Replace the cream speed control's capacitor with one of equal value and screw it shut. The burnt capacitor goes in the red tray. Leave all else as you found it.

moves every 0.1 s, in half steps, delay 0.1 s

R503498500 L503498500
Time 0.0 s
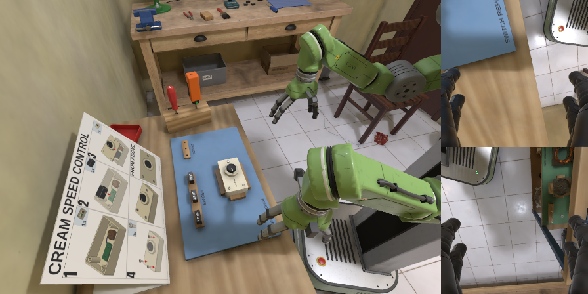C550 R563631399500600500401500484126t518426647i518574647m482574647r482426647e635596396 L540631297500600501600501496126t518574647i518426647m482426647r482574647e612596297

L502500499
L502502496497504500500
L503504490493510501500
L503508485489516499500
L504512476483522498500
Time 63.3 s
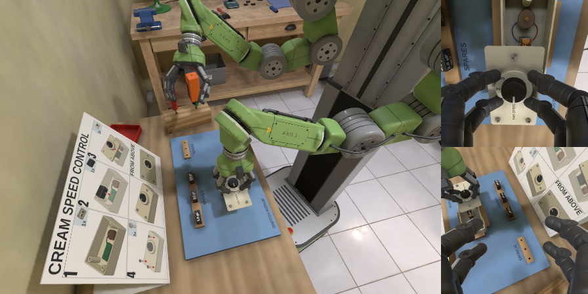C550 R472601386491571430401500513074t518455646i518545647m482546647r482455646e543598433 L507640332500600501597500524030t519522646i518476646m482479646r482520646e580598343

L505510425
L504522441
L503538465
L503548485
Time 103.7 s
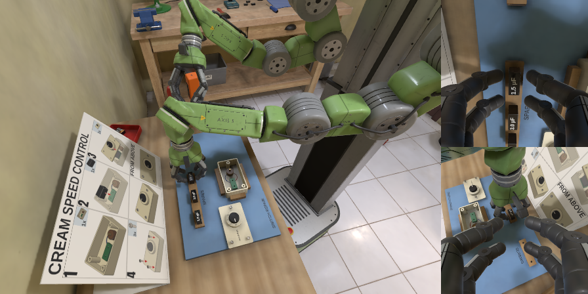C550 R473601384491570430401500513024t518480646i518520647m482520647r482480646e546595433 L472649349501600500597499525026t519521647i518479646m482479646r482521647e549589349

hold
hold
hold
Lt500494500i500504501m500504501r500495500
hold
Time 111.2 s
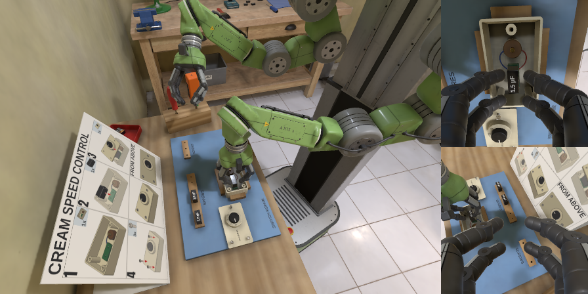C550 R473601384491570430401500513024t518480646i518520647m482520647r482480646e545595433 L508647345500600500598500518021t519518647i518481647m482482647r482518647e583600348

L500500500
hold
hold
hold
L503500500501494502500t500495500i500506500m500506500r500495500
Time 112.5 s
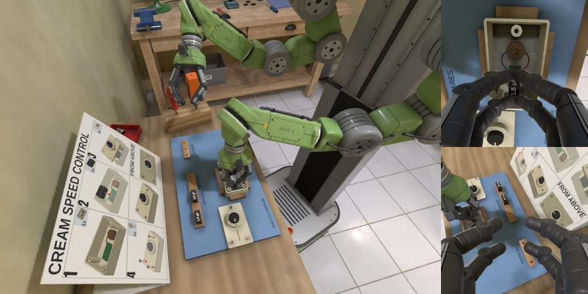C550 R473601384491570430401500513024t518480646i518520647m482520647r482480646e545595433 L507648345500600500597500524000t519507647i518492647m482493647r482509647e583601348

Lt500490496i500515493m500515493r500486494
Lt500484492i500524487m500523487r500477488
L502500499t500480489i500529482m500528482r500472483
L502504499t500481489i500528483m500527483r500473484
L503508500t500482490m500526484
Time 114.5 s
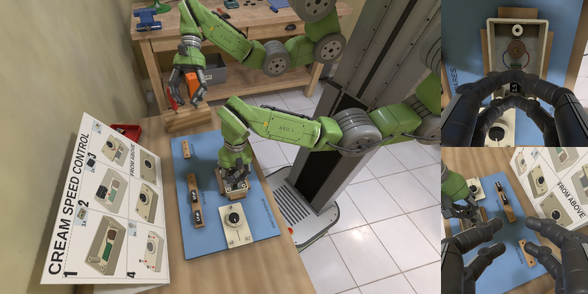C550 R472602384491570430401500513024t518480646i518520647m482520647r482480646e545595433 L507646345500600500597500524000t519505646i518495646m482496646r482506646e583600347

L503480500
hold
hold
hold
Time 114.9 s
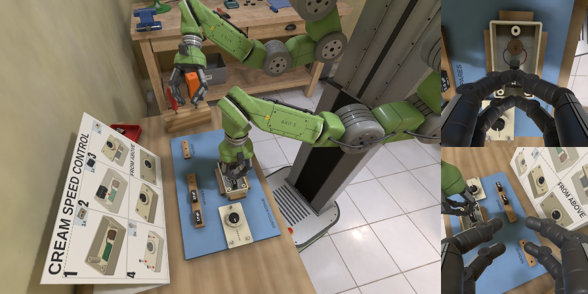C550 R473601384491570430401500513024t518480646i518520647m482520647r482480646e545595433 L507640345500600500597500524000t519505646i518495646m482496646r482506646e582597348

L501504453t500482490r500474484
L501508408t500492495i500516491m500515491r500485491
L501510388t500512500i500492499m500491499r500508499
L499510389t500525500i500475500m500474500r500524500
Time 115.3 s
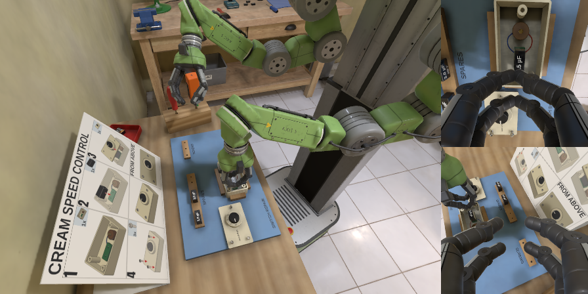C550 R473601384491570429401500513024t518480646i518520647m482520647r482480646e545595433 L507641336500600500597500524000t519505646i518495646m482496646r482506646e581598345

L500518406t500525501i500473501m500473501r500525501
L500526429
L502518460e494518487
Re497502500 L503504488e498514494
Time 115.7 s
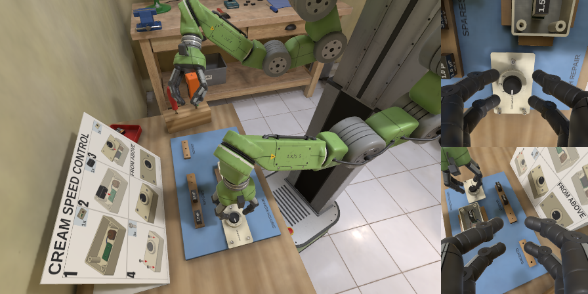C550 R473601384491570430401500513024t518480646i518520647m482520647r482480646e545595433 L507645316500600501597499524043t519530647i518472647m482471647r482529646e578599338

L503498500
hold
hold
hold
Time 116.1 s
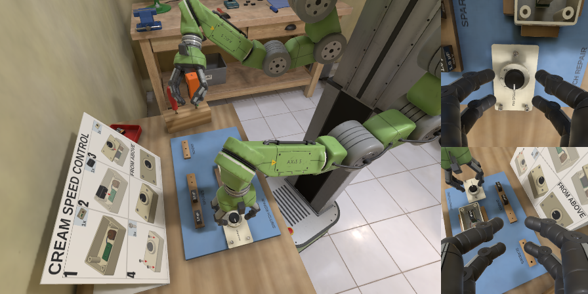C550 R473601384491570430401500513024t518480646i518520647m482520647r482480646e545595433 L507646314500600500597500524048t519532647i518468647m482468647r482532646e578601337

L502514499
L503526500
L501528502
L501524502
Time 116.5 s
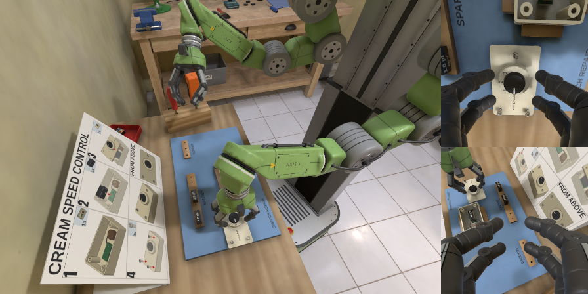C550 R473601384491570430401500513024t518480646i518520647m482520647r482480646e545595433 L507650314500600500597500524048t519532647i518468647m482468647r482532646e578603337

L503522500
L503522500
L503514500
hold
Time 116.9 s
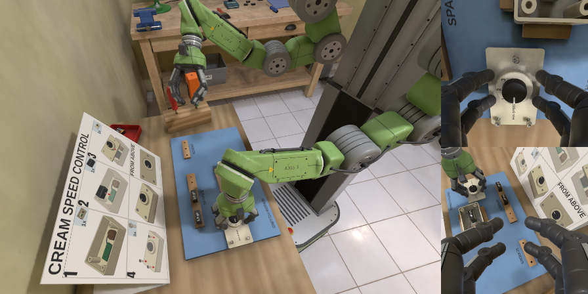C550 R473601384491570430401500513024t518480646i518520647m482520647r482480646e545595433 L507655314500600500597500524048t519532647i518468647m482468647r482532646e579605337

hold
Lt500497500i500503500m500503500r500498500
Lt500495500i500505500m500505500r500495500
Lt500495500i500505500
Lt500495500i500505500m500505500r500495500
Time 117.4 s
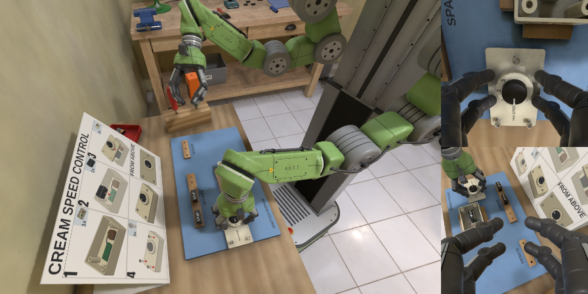C550 R473601384491570430401500513024t518480646i518520647m482520647r482480646e545595433 L507655314500600500597500524044t519530647i518470647m482470647r482530646e579605337

Lt500495500i500505500m500505500r500495500
Lt500495500i500505500m500505500r500495500
Lt500495500i500505500m500505500r500495500
Lt500499500i500505500m500501500r500501500
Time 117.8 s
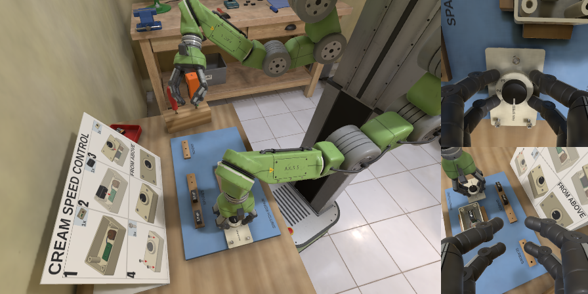C550 R473601384491570430401500513024t518480646i518520647m482520647r482480646e545595433 L507655314500600500597500524033t519524647i518475647m482475647r482525647e579605337

Lt500494498i500509498m500509498r500491498
Lt500487495i500518493m500519493r500482493
L502498499t500481493i500525490m500526490r500474490
L502488499m500524490
L501472502
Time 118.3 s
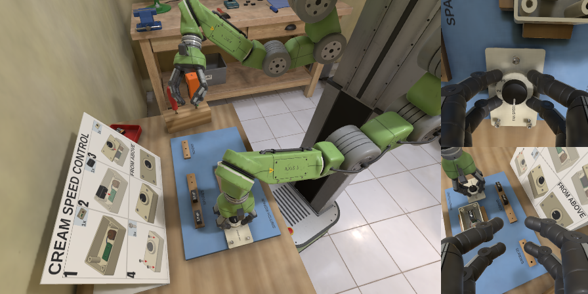C550 R473601384491570430401500513024t518480646i518520647m482520647r482480646e545595433 L507655314500600500597500524027t519521646i518478646m482478646r482523646e579605337

L501454502t499484494
L502442503
L503444513
L502456532
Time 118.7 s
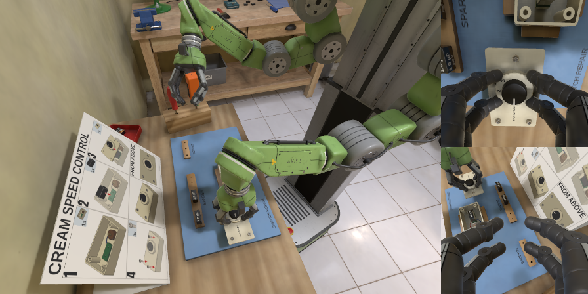C550 R473601384491570430401500513024t518480646i518520647m482520647r482480646e545595433 L507645314500600500597500524027t519521646i518478646m482478646r482522646e578601337

L500476558
L499492580
L498500588
L499500590
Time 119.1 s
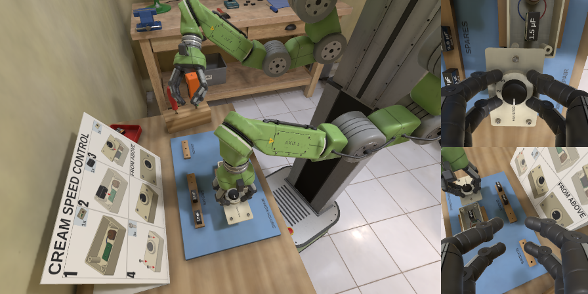C550 R473601384491570430401500513024t518480646i518520647m482520647r482480646e545595433 L506641328500600500597500524027t519521646i518478646m482478646r482522646e580597341

L499502590
L500502587
L499506577
L501510560
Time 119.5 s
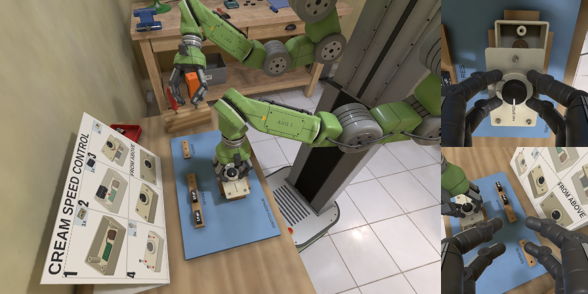C550 R473601384491570430401500513024t518480646i518520647m482520647r482480646e545595433 L506641347500600499597500524027t519521646i518478646m482478646r482522646e581596347

L502508534
hold
hold
hold
